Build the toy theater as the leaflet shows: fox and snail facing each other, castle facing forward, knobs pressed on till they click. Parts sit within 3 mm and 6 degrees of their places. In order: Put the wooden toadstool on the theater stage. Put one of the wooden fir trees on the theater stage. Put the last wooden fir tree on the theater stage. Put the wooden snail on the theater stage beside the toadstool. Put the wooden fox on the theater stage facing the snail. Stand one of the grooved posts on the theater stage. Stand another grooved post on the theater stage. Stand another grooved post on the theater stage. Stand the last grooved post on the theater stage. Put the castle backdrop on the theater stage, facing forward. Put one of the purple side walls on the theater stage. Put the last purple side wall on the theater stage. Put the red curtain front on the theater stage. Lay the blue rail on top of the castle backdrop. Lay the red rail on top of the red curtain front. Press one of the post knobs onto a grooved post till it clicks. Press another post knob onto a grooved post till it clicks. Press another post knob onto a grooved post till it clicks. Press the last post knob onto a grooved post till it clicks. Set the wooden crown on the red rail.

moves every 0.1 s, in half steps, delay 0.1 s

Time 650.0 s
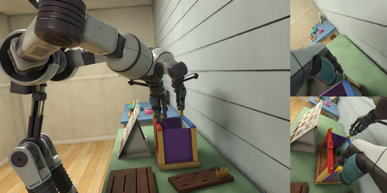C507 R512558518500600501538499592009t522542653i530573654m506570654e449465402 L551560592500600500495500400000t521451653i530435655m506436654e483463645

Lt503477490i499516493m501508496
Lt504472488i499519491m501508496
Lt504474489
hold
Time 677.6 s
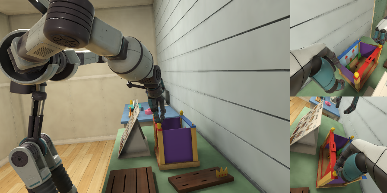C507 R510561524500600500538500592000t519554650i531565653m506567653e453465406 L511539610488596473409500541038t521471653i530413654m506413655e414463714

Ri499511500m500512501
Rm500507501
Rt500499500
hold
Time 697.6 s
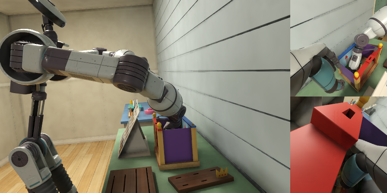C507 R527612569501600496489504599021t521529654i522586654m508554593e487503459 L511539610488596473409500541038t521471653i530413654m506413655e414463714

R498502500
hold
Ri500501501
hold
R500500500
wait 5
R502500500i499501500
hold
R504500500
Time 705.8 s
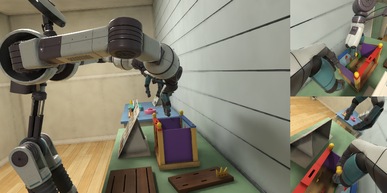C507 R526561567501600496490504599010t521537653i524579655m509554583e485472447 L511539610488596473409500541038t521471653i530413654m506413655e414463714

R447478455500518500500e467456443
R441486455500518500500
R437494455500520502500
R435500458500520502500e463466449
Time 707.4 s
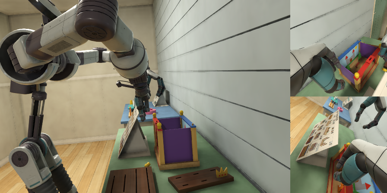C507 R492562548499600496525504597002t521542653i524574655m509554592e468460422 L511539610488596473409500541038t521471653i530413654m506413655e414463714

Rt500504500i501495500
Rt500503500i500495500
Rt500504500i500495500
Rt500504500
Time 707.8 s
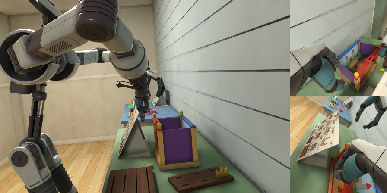C507 R492562548499600497525504597000t522547653i525568655m509554593e468460422 L511539610488596473409500541038t521471653i530413654m506413655e414463714

Rt500504500
Rt500502499i501495499m500500499
Rt500505498i501493498m500500496
Rt500504499i501495499
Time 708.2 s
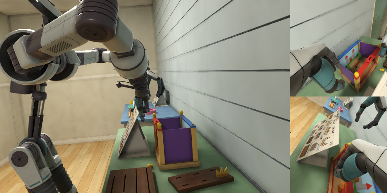C507 R492562548499600496525504597000t522549653i525566656m509554593e468460422 L511539610488596473409500541038t521471653i530413654m506413655e414463714

Rt500506499i500496499m500500496
Rt500505499m500500496
Ri500497499m500500498
Rt500504499i500497499m500500501
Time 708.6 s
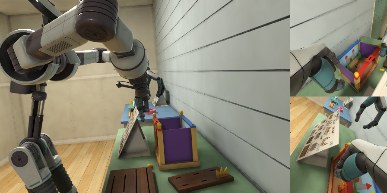C507 R492562548499600496525504597000t521549654i525565655m509554587e468460422 L511539610488596473409500541038t521471653i530413654m506413655e414463714

Rt501505499i501496499
Rt501506498i501494498m500500499
Rt501505498i501494498
Rt500504499i500495499
Rt501505498i501494498m500500499
Rm500500498
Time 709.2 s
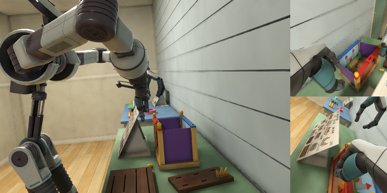C507 R492562548499600496525504597000t521550653i525566655m509554586e468460422 L511539610488596473409500541038t521471653i530413654m506413655e414463714

Rt500503499i500498499m500500499
Rm500500503
Rm500500505
hold
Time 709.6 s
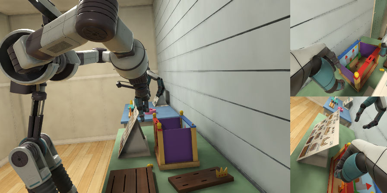C507 R492562548499600496525504597000t521547654i525563654m509554586e468460422 L511539610488596473409500541038t521471653i530413654m506413655e414463714

Ri500501500m500500503
Rm500500502
hold
Rm500500501
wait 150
R500502498500496500500
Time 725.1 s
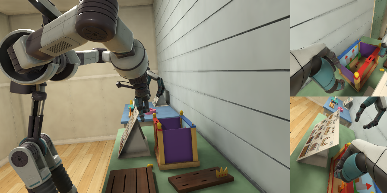C507 R492562548499600496525504597000t521547654i525563654m509554591e468460422 L511539610488596473409500541038t521471653i530413654m506413655e414463714

R498506494500492500500t500500499i499505501m500500501
R498508492502486498500t500492500i498514501
R500510490502482498500t500487500i497518502m500500501
R502510486502478498500t501487500i498518500
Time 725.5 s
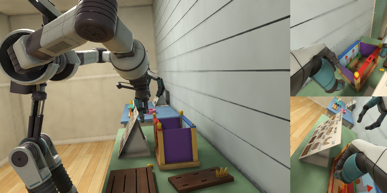C507 R492564547500600497518503598000t521543653i524570656m509554592e468460422 L511539610488596473409500541038t521471653i530413654m506413655e414463714

R500512484502474496500t500492500i499510499
R498514482502470496500
R498516482502468496500t500499500
R498516480502468496500
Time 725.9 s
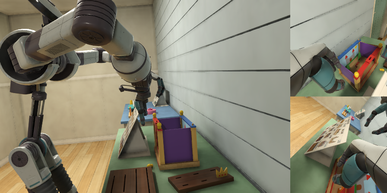C507 R492566544503600499499501600015t521533654i523583655m509554593e467463420 L511539610488596473409500541038t521471653i530413654m506413655e414463714

R496520480504466496500e494534488
R498528480504466494500
R499538478504468492500
R503550474506474490500
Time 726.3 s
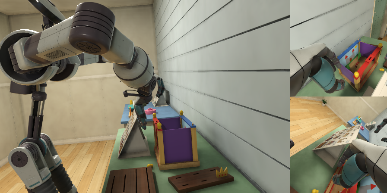C507 R491571540507600502476500597016t521533653i523583655m509554593e465469417 L510539610488596473409500541038t521471653i530413654m506413655e414463715

R507562470508478488500
R509570468510480486500e478552481
R509570472510482484500
R509568478508486486500
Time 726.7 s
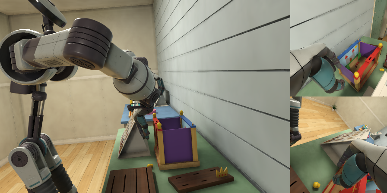C507 R493583534515598510460497592016t521533653i523583655m509554593e462480413 L511539610488596473409500541038t521471653i530413654m506413655e414463715

R504572482506490490500
R506564490504494492500e496540498
R506560494
R504554498e506528510
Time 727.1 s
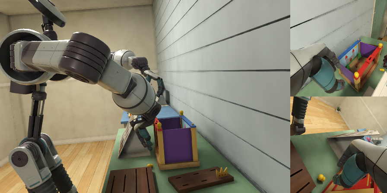C507 R495597531521597515455496589016t521533653i523583655m509554593e459490411 L511539610488596473409500541038t521471653i530413654m506413655e414463714

R504548498
R506544500e506522512
R504544500502500500500
R506536500
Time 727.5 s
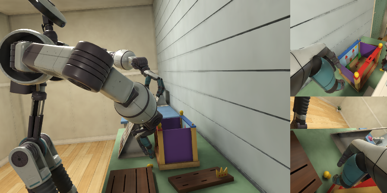C507 R495607531521597515455496589016t521533653i523583655m509554593e460496413 L510539610488596473409500541038t521471653i530413654m506413655e414463714

R502532500
R502524500e506508510
R500518500
R502510500
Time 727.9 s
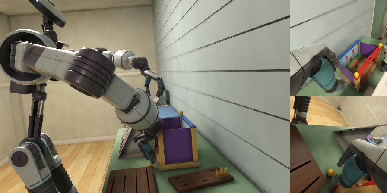C507 R496613531521597515454496589016t521533653i523583655m509554593e460500415 L511539610488596473409500541038t521471653i530413654m506413655e414463714

R500506500
hold
hold
hold
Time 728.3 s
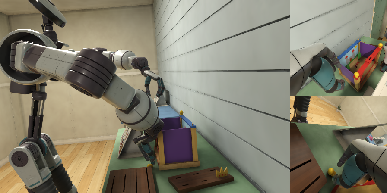C507 R496613531521597515454496589016t521533653i523583655m509554593e461500416 L511539610488596473409500541038t521471653i530413654m506413655e414463714

R500502500
R502506498498502500500
R502510496
R504512498500504500500
R502512498
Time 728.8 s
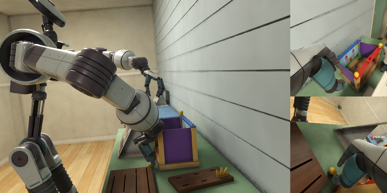C507 R497615531521597514455497589016t521533653i523583655m509554593e461500416 L511539610488596473409500541038t521471653i530413654m506413655e414463714

R502512500
R500512500
R498512502
R498510500
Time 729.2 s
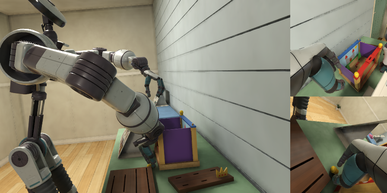C507 R497617530521597515456496590016t521533653i523583655m509554593e461502416 L511539610488596473409500541038t521471653i530413654m506413655e414463714

R500506500
R500506500
hold
R498504500
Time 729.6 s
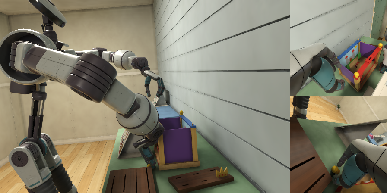C507 R497619531521597515456496590016t521533653i523583655m509554593e461503416 L511539610488596473409500541038t521471653i530413654m506413655e414463714

R500504498
hold
R500500500
hold
hold
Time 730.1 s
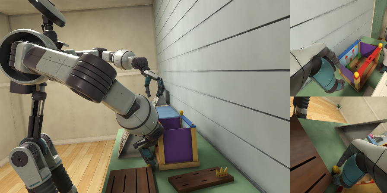C507 R497619530522597514456496590015t521533653i523583655m509554593e461504416 L510539610488596473409500541038t521471653i530413654m506413655e414463714

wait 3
Rt500501500i500499500
Rt500504500i500496500
Rt500506500i500495500
Ri501495500
Rt500505500i501495500
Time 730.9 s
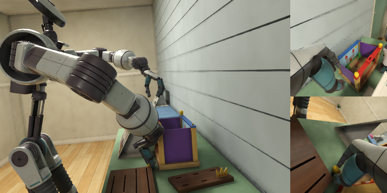C507 R497619530521597514456496590009t521537653i523579655m509554593e461504416 L511539610488596473409500541038t521471653i530413654m506413655e414463714

Rt500505500i501495500
Rt500505500i500495500
Rt500501499i500498499
Rt501504498i501495498m500500498
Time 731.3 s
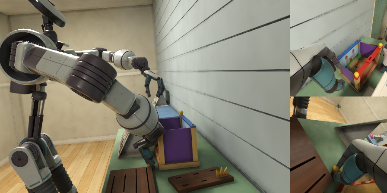C507 R497619531521597515456496590004t521541654i524575656m509554593e461504416 L510539610488596473409500541038t521471653i530413654m506413655e414463714

Rt501506498i501494498m500499496
hold
Rm500500496
Rm500500496
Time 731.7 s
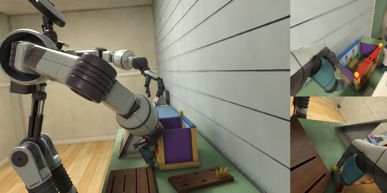C507 R497619530521597515456496590003t521541653i524575655m509553589e461504416 L511539610488596473409500541038t521471653i530413654m506413655e414463714

Rm500500496
Rm500500496
hold
Rm500501497
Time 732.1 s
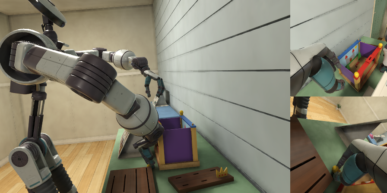C507 R497619531521597515456496590003t521541653i524575655m509554584e461504416 L511539610488596473409500541038t521471653i530413654m506413655e414463714

hold
hold
R498492500
R496484500
R496476498
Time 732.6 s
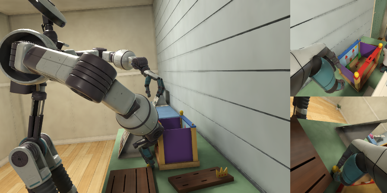C507 R496618531521597515456496590003t521541653i524575655m509555582e461504416 L511539610488596473409500541038t521471653i530413654m506413655e414463714

R494470496
R488464494498502502500
R482464488498504506500
R473468479496506514500e488472480
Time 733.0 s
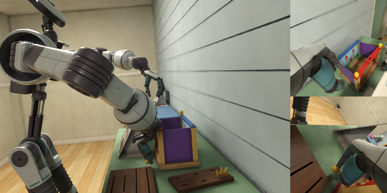C507 R494612530521597514457496590003t521541653i524575655m509555582e459500414 L511539610488596473409500541038t521471653i530413654m506413655e414463714

R469476469494508520500
R473482467495508524500
R479492470495508526500
R487496476493510526500
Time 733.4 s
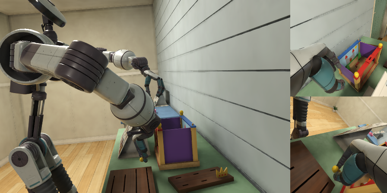C507 R488607524508599510463494593003t521541653i524575655m509555582e456495410 L510539610488596473409500541038t521471653i530413654m506413655e414463714

R492498480493510526500
R494500482493510528500e508498508
R494502482493510528500
R496502482493510528500
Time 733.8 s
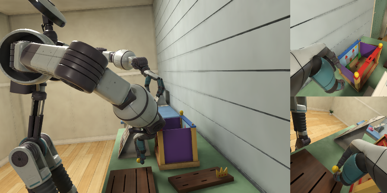C507 R486607519490599505471492595003t521541653i524575655m509555582e456496410 L511539610488596473409500541038t521471653i530413654m506413655e414463714

R496504482493508526500
R494504482493508526500
R494502482493510526500e510502510
R494504482493510528500
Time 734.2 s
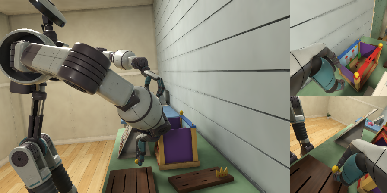C507 R484607515472596502478492597003t521541653i524575655m509555582e457497411 L511539610488596473409500541038t521471653i530413654m506413655e414463714

R496504482493510528500
R496504482493510526500
R496502482493510526500
R494502482493508526500
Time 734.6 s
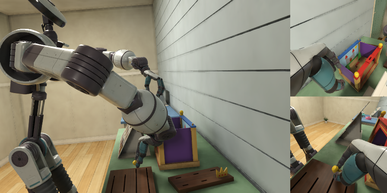C507 R482608512455589500487493599003t521541653i524574655m509555582e459498413 L511539610488596473409500541038t521471653i530413654m506413655e414463714

R494502482493508526500e508506512
R494502482493510526500
R494502482493510528500e498518504
R489506478493510528500e492532500
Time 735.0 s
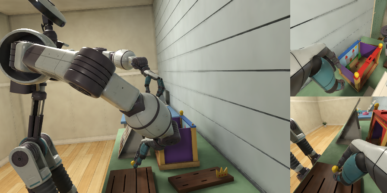C507 R480607508439579499494496600003t521541653i524574655m509555582e460500415 L511539610488596473409500541038t521471653i530413654m506413655e414462714

R489508478495508526500
R494504480495508524500
R494506484495508522500
R494504486494508520500e494522502
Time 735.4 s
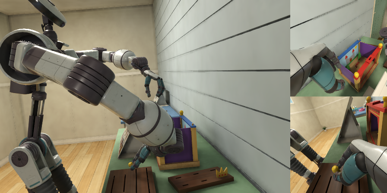C507 R477608504426567501501500600003t521541653i524574655m509555582e459505415 L510539610488596473409500541038t521471653i530413654m506413655e414463714

R494504488494506520500e488528498
R494504488494506518500
R494504488496506516500
R498506490496504512500
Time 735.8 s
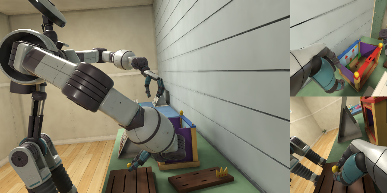C507 R476608502418557502505504600003t521541653i524574655m509555582e458510416 L510539610488596473409500541038t521471653i530413654m506413655e414463714

R498514492496504510500
R498518498
R498516500
R500508502
